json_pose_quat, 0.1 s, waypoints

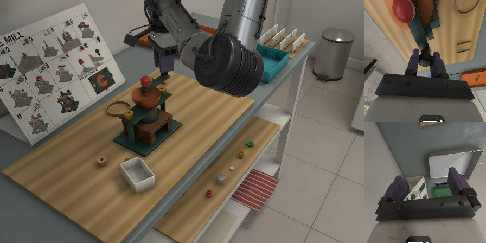R 583 -213 1225, 0 0 -100, 0 100 0, 94. L 102 9 1052, 4 0 -100, -53 -85 -2, 28. Base. Camera 829 525 1526, -68 -42 -60, -53 85 0
{"right": {"position": [0.583, -0.213, 1.225], "rotation": [0.000, 0.000, 1.000, 0.000], "gripper": 0.094}, "left": {"position": [0.102, 0.009, 1.052], "rotation": [0.004, -0.960, 0.278, -0.017], "gripper": 0.028}, "base": [0.000, 0.000, 0.000]}

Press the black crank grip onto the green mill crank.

{"right": {"position": [0.583, -0.214, 1.225]}, "left": {"position": [0.102, 0.009, 1.044], "gripper": 0.019}}
